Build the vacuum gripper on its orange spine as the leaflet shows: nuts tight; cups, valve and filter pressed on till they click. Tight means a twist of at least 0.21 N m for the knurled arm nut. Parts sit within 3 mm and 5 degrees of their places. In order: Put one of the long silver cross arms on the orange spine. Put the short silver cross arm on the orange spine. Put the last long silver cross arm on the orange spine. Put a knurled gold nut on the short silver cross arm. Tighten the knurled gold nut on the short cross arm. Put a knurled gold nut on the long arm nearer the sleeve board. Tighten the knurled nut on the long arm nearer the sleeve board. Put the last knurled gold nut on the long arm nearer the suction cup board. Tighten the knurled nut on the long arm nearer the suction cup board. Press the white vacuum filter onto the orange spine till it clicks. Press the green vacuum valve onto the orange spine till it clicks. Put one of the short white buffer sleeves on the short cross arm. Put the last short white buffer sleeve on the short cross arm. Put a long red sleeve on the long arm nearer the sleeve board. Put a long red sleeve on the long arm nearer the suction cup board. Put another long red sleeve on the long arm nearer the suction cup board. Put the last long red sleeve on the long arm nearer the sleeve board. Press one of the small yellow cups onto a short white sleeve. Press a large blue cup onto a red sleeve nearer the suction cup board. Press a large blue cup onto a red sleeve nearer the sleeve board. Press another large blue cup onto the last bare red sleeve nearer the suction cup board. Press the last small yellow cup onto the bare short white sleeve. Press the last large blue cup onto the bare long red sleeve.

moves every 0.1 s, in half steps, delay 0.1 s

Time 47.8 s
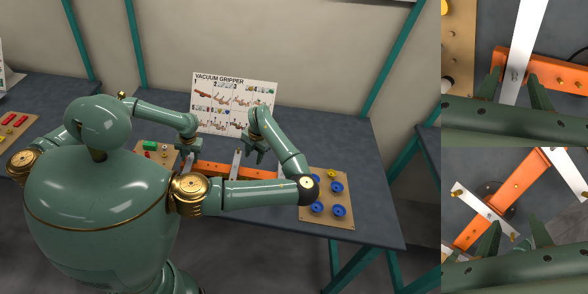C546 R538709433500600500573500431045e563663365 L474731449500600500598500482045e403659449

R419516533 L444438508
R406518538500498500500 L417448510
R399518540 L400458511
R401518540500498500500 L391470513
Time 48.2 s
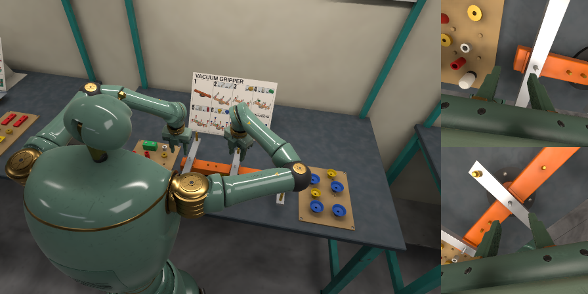C546 R520712440500600499573499432045e561665378 L460719451501600501598499482045e392649453

R403518539 L389476513
R403520539 L391476513
R403520539502498500500 L389476513
R403518539e442524580 L390476511
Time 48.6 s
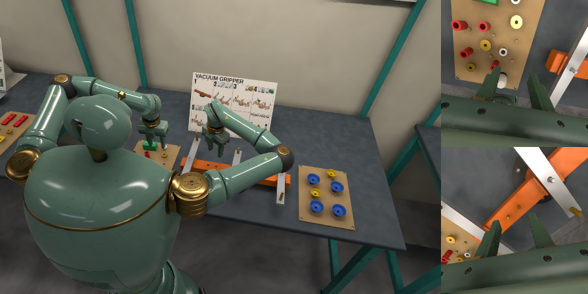C546 R496717450501600499574499433045e550669403 L434713455501600501598499482045e363642455

R401518540500498502500e434526578 L389476513
R403518539500498502500 L391478513
R403520541 L389476513
R403520541502498500500 L387476512
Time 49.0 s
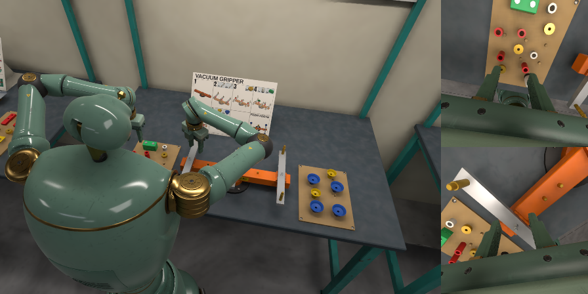C546 R477721458501600499575499434045e539672416 L414709458501600501598499482045e345641452

R403522539 L387476512
R405526540502498500500 L390476511
R408534538e411526539 L392476511
R412544537e411534531 L389476513
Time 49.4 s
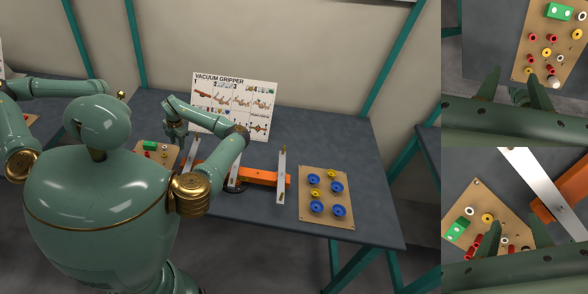C546 R456727466501600499576499435045e521675429 L390703461501600501598499482045e323641441

R426558530502498500500 L389478513
R442568524 L387476512
R467560516 L389476513
R488544507 L392476511
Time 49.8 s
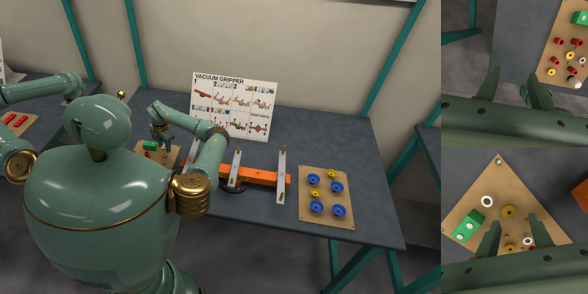C546 R441739472501600499576498435045e503682434 L366698464501600501598499481045e306646427

R500524502 L394480512
L400486511
L426500508
L453512505
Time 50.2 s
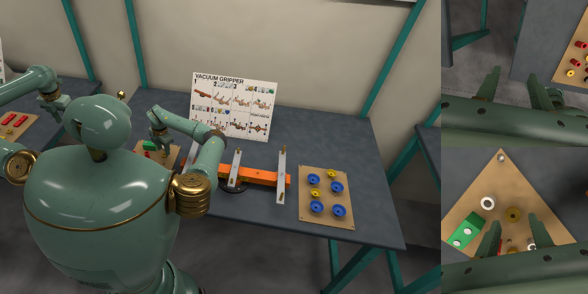C546 R440744473501600499576499435045e501685433 L345694467501600501598499481045e297652414

R502500500 L479510503
L492504500
hold
hold
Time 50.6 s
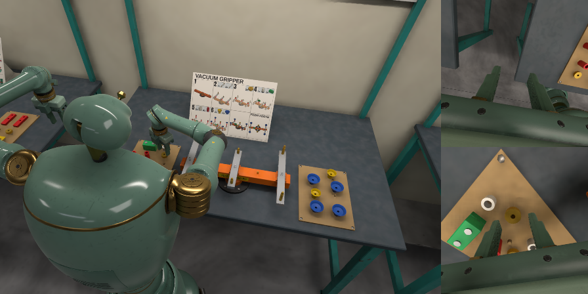C546 R440744473500600500576499435045e501685433 L341696467501600501598500482045e295654412

hold
hold
L502498499
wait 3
R500516500
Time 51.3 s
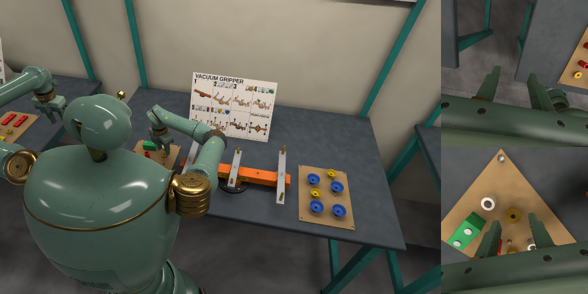C546 R440744473501600500576499435045e501685433 L341696467500600501598500482045e295654412

R498534500500498502500
R499532498
R500522498
R500510500
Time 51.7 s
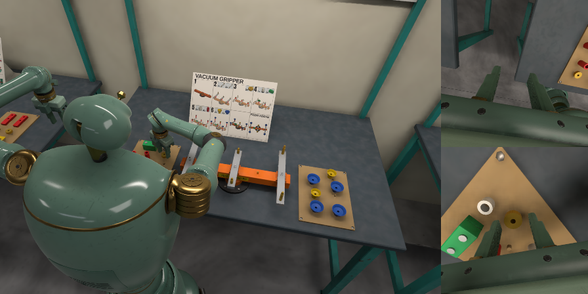C546 R440749473500600499577500436045e500688432 L341696467500600501598500482045e295654412

hold
hold
hold
R500500498500500500473
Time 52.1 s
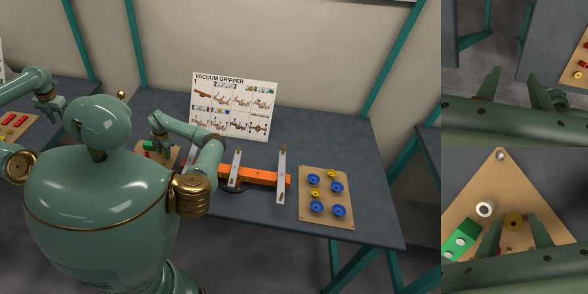C546 R440751473500600499577500436045e500689432 L341696467500600501598500482045e295654412

hold
hold
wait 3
R504470499
R509438496e517472506
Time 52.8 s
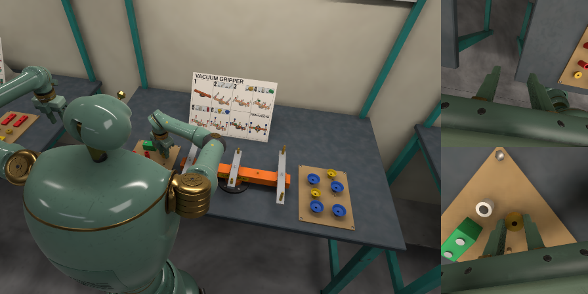C546 R440751473500600499577500436029e500689432 L341696467500600501598500482045e295654412

R525416492e534460505
R543412484500498500500e550452498
R564420477500496500500e567450490
R580438471498496500500e578462479
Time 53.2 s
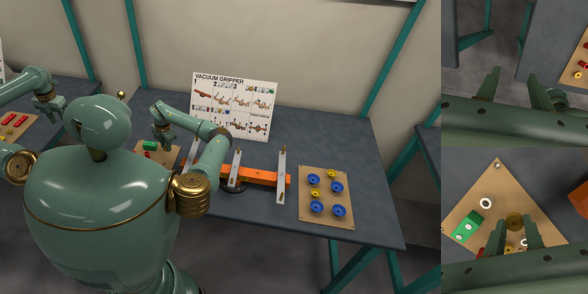C546 R445735471499600500577501437029e508681433 L341696467500600501598500482045e295654412

R593454468498494500500e585472468
R597468467498494500500e585476460
R600478466499494498500e585482452
R602484464499494498500
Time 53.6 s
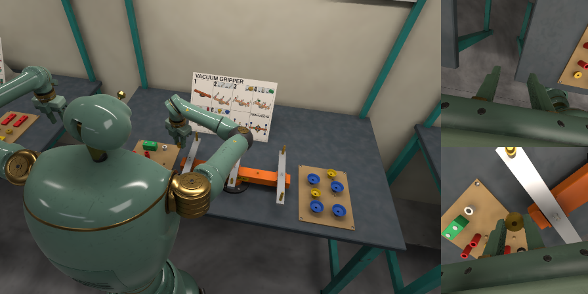C546 R464724465499600500580501440029e526675426 L341696467500600501598500482045e295654412

R602486464500494500500
R603486462500494500500
R605486463498494500500
R602488464498494500500
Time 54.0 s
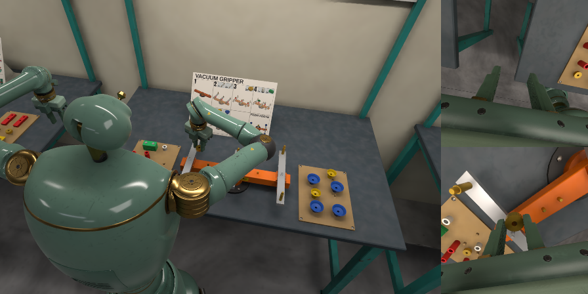C546 R486721457499600500582501443029e543671412 L341696467500600501598500482045e295654412

R602488464499494498500
R603490462499494498500
R598494465500494500500
R593498468500496500500
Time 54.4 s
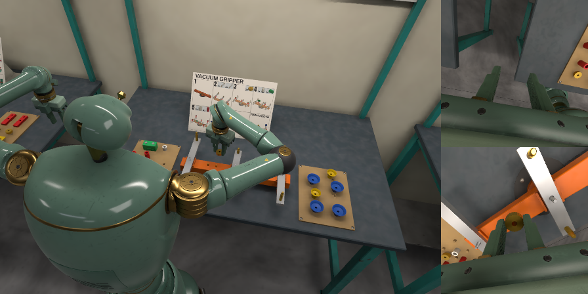C546 R508719450500600500585500447029e555667395 L341696467500600501598500482045e295654412

R569506474
R543512484499498498500
R520508493
hold
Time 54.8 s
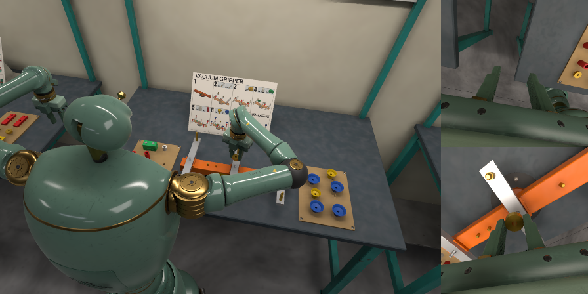C546 R523720444500600500586500449029e560666382 L341696467500600501598500482045e295654412

hold
hold
R494510490
R488522482
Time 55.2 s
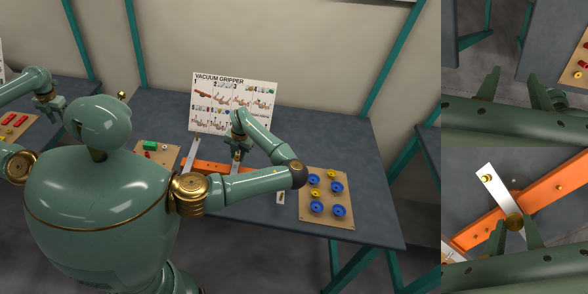C546 R524721444500600499586499450029e560666382 L341696467500600501598500482045e295654412

R491524485
R498520493
R500520498
R500518500
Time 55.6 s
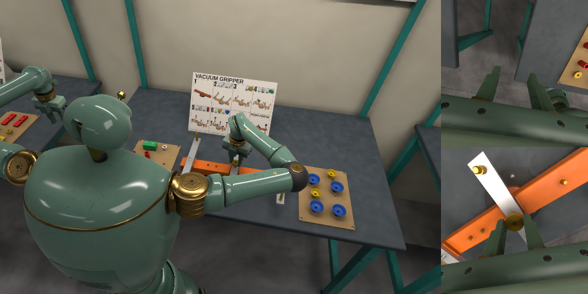C546 R522726441500600499586500450029e561668380 L341696467500600501598500482045e295654412

R500514500
R500510500
hold
hold
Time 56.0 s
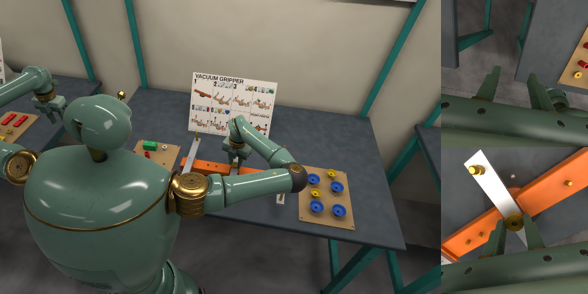C546 R522729442500600499586500450029e561669380 L341696467500600501598500482045e295654412

hold
R500502498500546500500
R500502498500594500500
R500502498500612500500
R500502498500614500500
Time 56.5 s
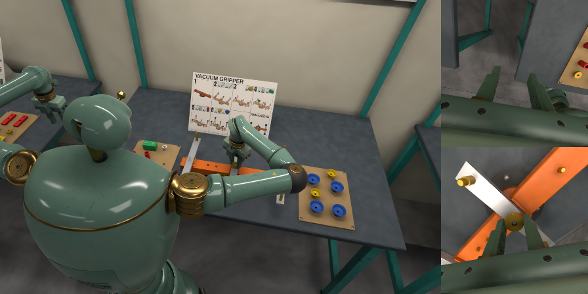C546 R522729442500600499565499424029e561670380 L341696467500600501598500482045e295654412

R502502499500614498500
R502500499500616498500
R502500499500614500500
R502500499500614500500
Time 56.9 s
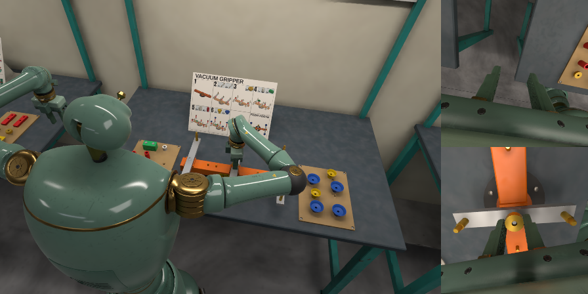C546 R522729442500600499486499401029e560672380 L341696467500600501598500482045e295654412

R500500498500614498500
R500500498500614498500
R501500496500614498500
R501500496500612498500
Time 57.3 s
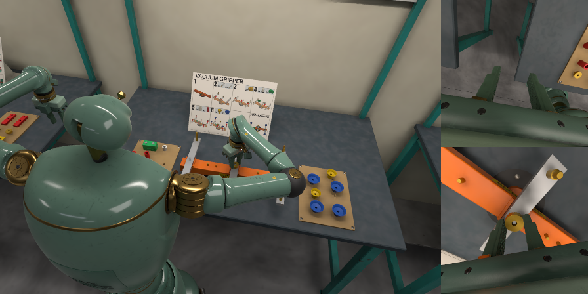C546 R522729442500600499415499447029e560675380 L341696467500600501598500482045e295654412

R501500496500614498500
R501500496500614500500
R501500496500614500500
R501500496500614500500
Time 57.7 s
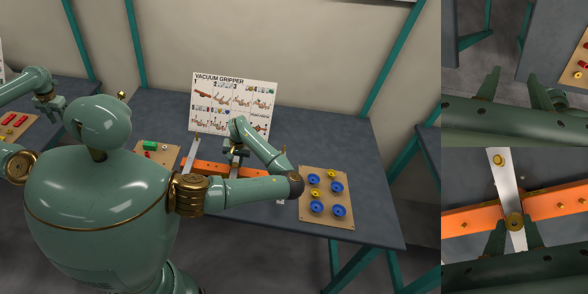C546 R522729442500600500404500528029e560678379 L341696467500600501598500482045e295654412

R500500498500614500500e494524500
R500500498500612500500
R500500498500614500500
R500500498500614500500
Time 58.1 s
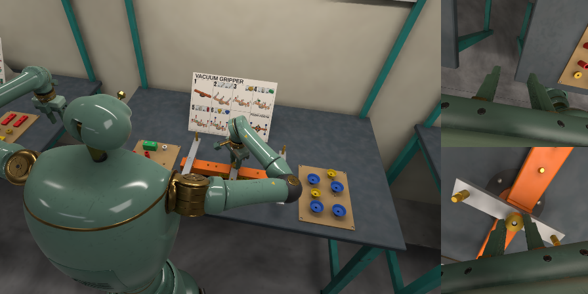C546 R522729442500600500457500590029e559682379 L341696467500600501598500482045e295654412

R500500498500614500500
R500500498500614500500
R500500498500614500500e498506500
R500500498500614500500
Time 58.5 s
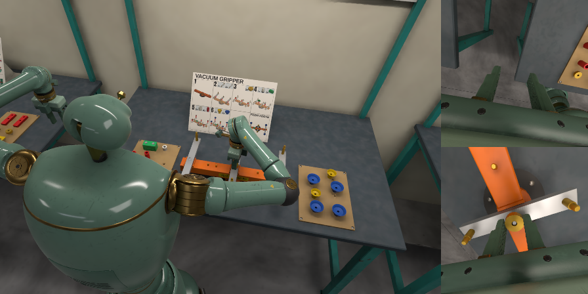C546 R522729442500600500540500591028e558687379 L341696467500600501598500482045e295654412

R500500498500612500500e498508500
R500500498500598500515
R500500498500518500512
R500500498500430500500
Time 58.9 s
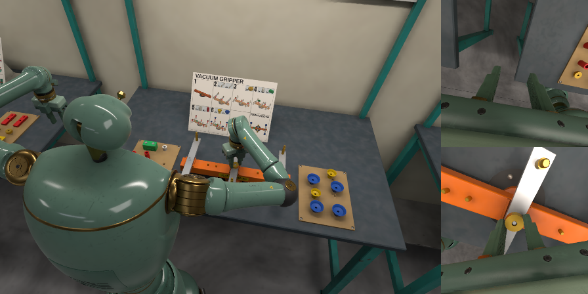C546 R522729442500600500594500534037e557688380 L341696467500600501598500482045e295654412

R500498500500388500500
R500498500500380500500
R500498500500380500500
R500498500500382500500
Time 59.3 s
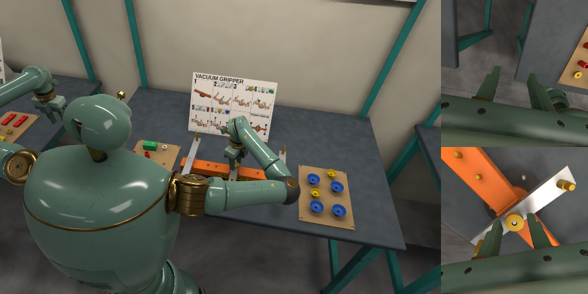C546 R522729441500600500552500586041e558684379 L341696467500600501598500482045e295654412

R500498500500380500500
R500500500500382500500
R500500498500382500500
R500498498500382500500
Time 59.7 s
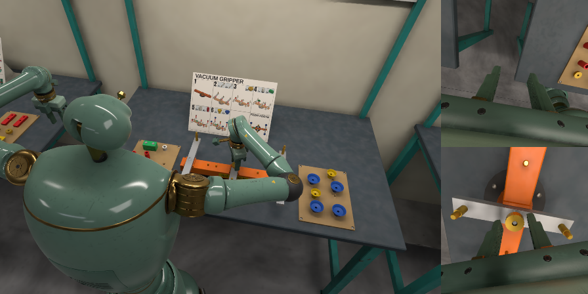C546 R522729442500600500466500594041e559680380 L341696467500600501598500482045e295654412

R500498500500380500500
R498498500500382502500
R500498500500384500500
R500500500500382500500
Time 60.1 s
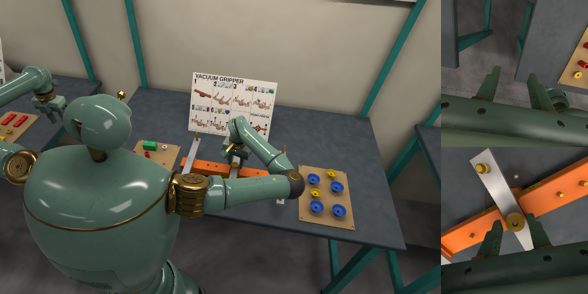C546 R522729441500600500405500532041e560676380 L341696467500600501598500482045e295654412

R500500498500382500500
R500498500500382500500
R500498500500382500500
R500500500500382500500
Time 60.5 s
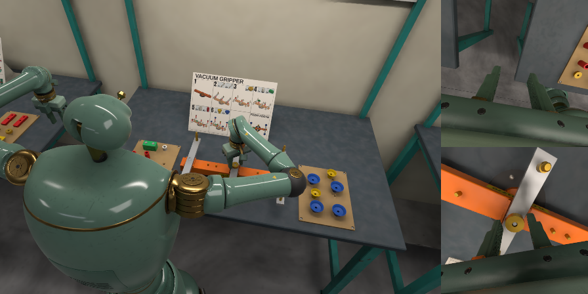C546 R522729442500600500416500446041e560673380 L341696467500600501598500482045e295654412

R500500498500382500500
R500498498500382500500
R498498500498384500500
R498500500498382500500
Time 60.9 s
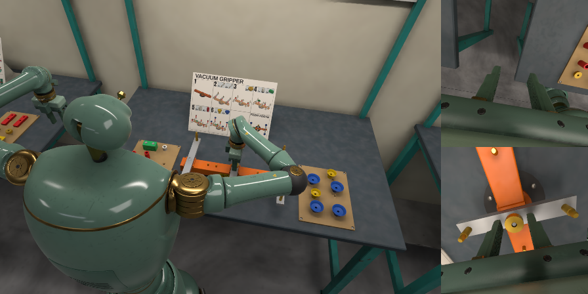C546 R522729441500600500489500401041e561671380 L341696467500600501598500482045e295654412

R500500500500382500500
R500498500500384500500
R500498498500382500500
R500498500500396500481
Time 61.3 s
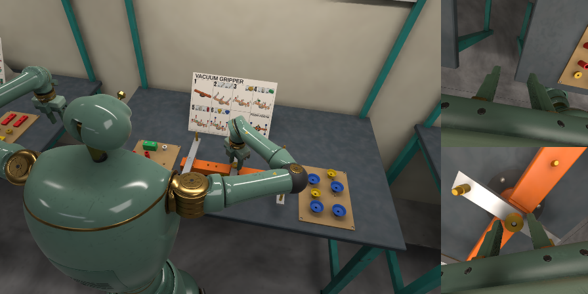C546 R522729442500600500570500428041e561669380 L341696467500600501598500482045e295654412

R500500500500478500500
R500500498498570500500
R500500498500612500500
R500500498500620500500
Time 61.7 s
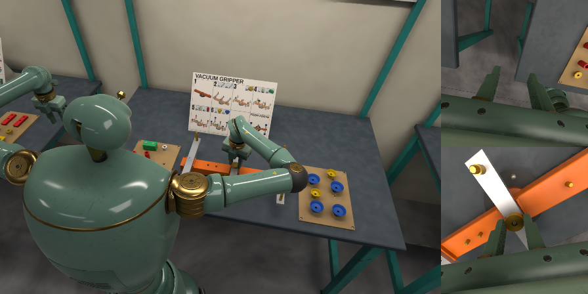C546 R522729442500600500582500442029e561669380 L341696467500600501598500482045e295654412

R500500498500620500490
R500500498500618500500
R500500498500620500500
R500500498500618500500
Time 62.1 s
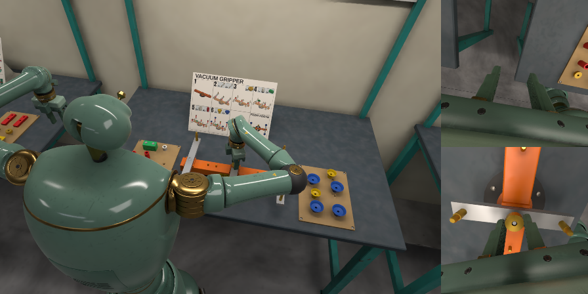C546 R522729442500600500506500400029e561671380 L341696467500600501598500482045e295654412

R500500498500618500500
R500500498500620500500
R500500498500618500500
R500500498500618500500
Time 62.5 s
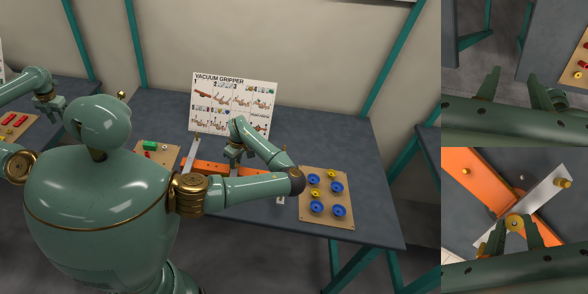C546 R522729442500600499425500433029e560674380 L341696467500600501598500482045e295654412

R500500498500620500500
R500500498500620498500
R500500498500618498500e500506498
R500500498500618500500
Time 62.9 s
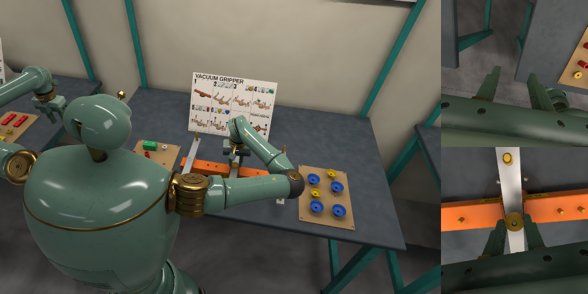C546 R522729442500600499401500516029e560677380 L341696467500600501598500482045e295654412

R500500498500618500500
R500500498500616500500
R500500498500620500500
R500500498500620500500
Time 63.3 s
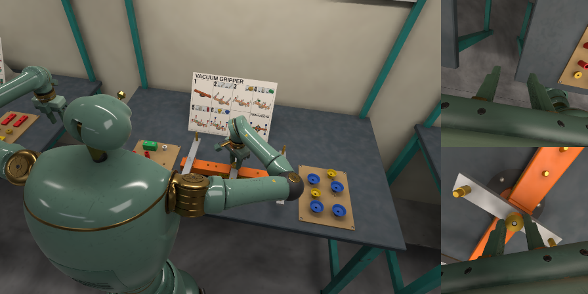C546 R522729442500600500450500586029e560679379 L341696467500600501598500482045e295654412

R500500498500620500500
R500500498500618500500
R500500498500618500500
R500500498500620500500
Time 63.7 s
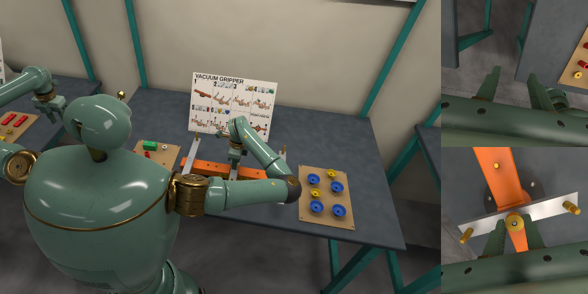C546 R522729442500600500536500593029e559683379 L341696467500600501598500482045e295654412

R500500498500620500500
R500500498500610500500
R500500498500568500500
R500500498500524500500
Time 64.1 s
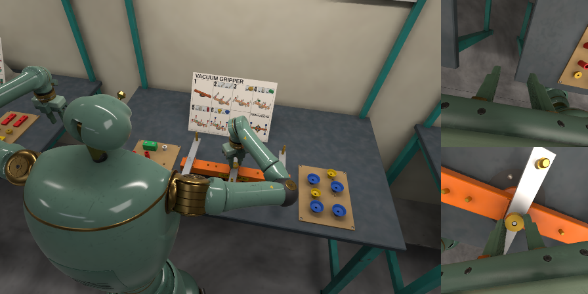C546 R522729442500600500595500532029e557688379 L341696467500600501598500482045e295654412

hold
hold
R500500498500448500514
R500500498500400500511
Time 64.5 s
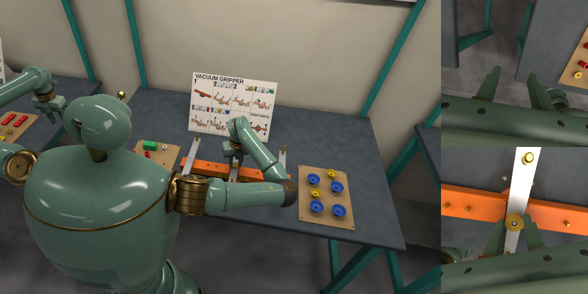C546 R522729442500600500598500521029e557688379 L341696467500600501598500482045e295654412

R502500499500382500500
R500498500500382500500
R500498500500384500500
R500500500500382500500
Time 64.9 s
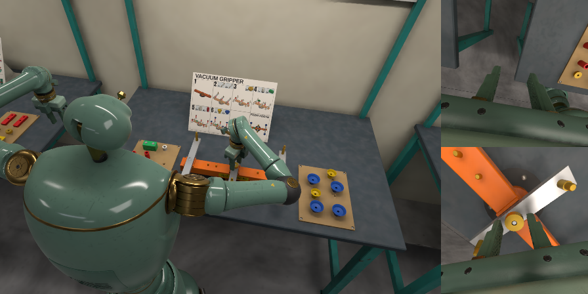C546 R522729441500600499552501586040e559683379 L341696467500600501598500482045e295654412

R500500500500380500500
R500498500500382500500
R500498498500384500500
R500500498500384500500
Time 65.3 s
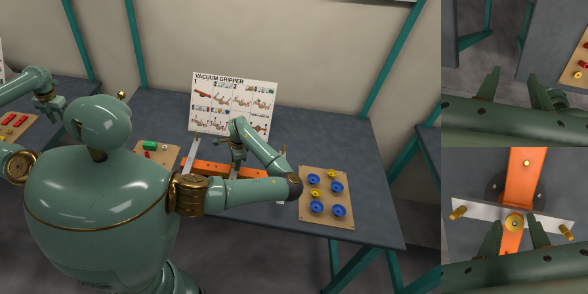C546 R522729442500600499465501594040e559679380 L341696467500600501598500482045e295654412

R499500498500382500500
R498498500500382500500
R500498500500380500500
R500498500500382502500
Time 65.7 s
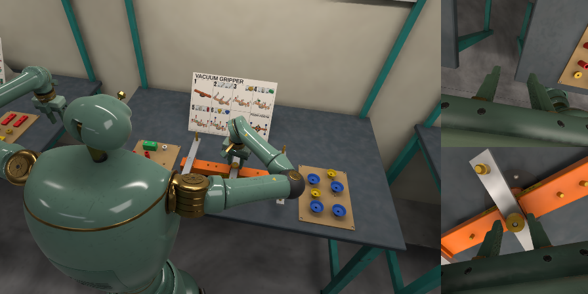C546 R522729441501600499405501532040e560676380 L341696467500600501598500482045e295654412

R500500500500382502500
R500500500500382500500
R500498498500382500500
R500498498500380500500
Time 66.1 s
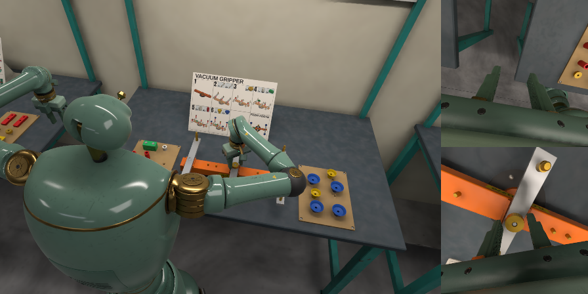C546 R522729442500600500415500447040e560674380 L341696467500600501598500482045e295654412

R500500500500382500500
R500500500500384500500
R500498500500382500500
R499498498500380500500
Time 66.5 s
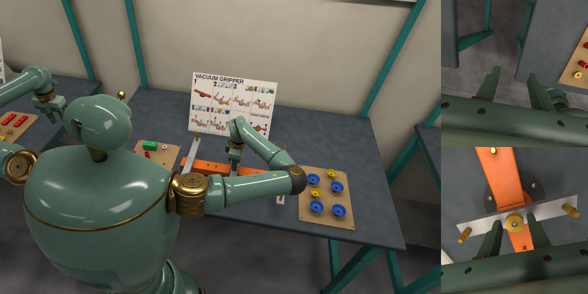C546 R522729442500600500488500401040e561671380 L341696467500600501598500482045e295654412

R498500500500382500500
R500500500498382500500
R500500500498380500500
R500498500500398500481
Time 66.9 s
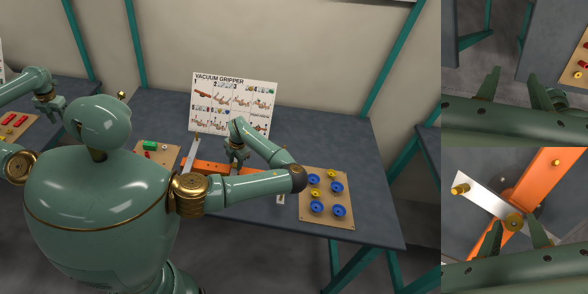C546 R522729441500600500570500429040e561669380 L341696467500600501598500482045e295654412

R500498498500480500500
R500500498500568500500
R500500498500612500500
R500500498500620500500
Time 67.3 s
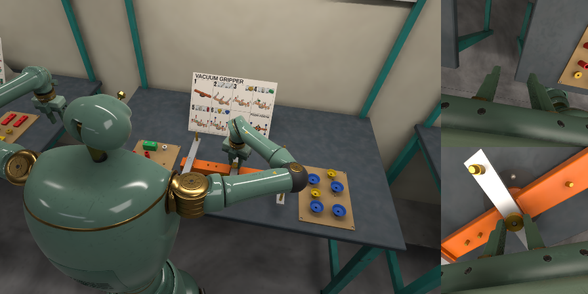C546 R522729442500600500582500442029e561669380 L341696467500600501598500482045e295654412

R500500498500620500500
R500500498500620500490
R500500498500618500500
R500500498500618500500
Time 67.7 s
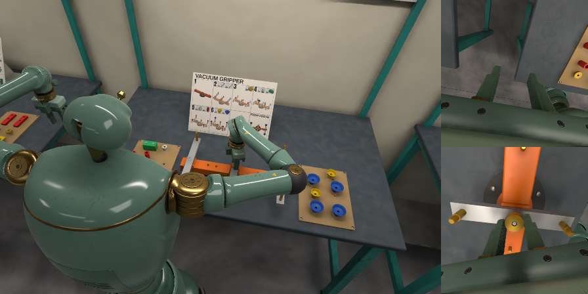C546 R522729442500600499505499400029e561671380 L341696467500600501598500482045e295654412

R500500498500620500500
R500500498500618500500
R500500498500620500500
R500500498500620498500
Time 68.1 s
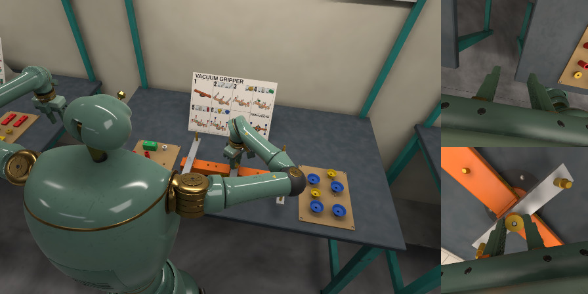C546 R522729442500600499426499433029e560674380 L341696467500600501598500482045e295654412

R501500496500618498500
R501500496500620500500
R501500496500618500500e499506498
R500500498500616498500
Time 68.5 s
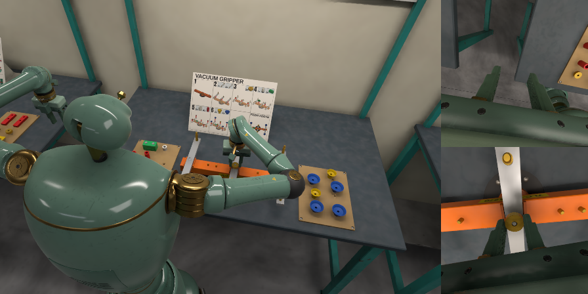C546 R522729442500600500401500517029e560677380 L341696467500600501598500482045e295654412

R500500498500616500500
R500500498500618500500
R500500498500618500500
R500500498500618500500
